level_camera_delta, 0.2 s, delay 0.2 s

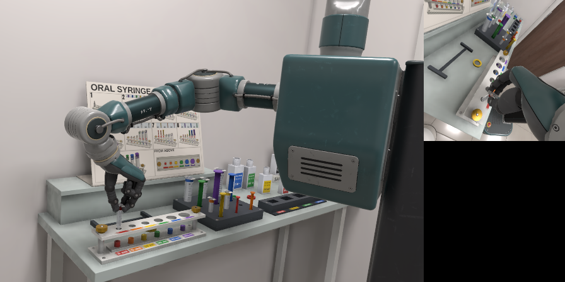R -188 293 800, -6 100 4, 71 2 70, 4, tips 15 38 124, 24 57 125, 6 56 124, -10 43 56, -22 42 51. Base. Camera 411, 1 15 99, 100 -10 0

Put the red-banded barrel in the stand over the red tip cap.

R499511500501500501496t501508497i499494498m500498500r500500500l500500500 B500500500
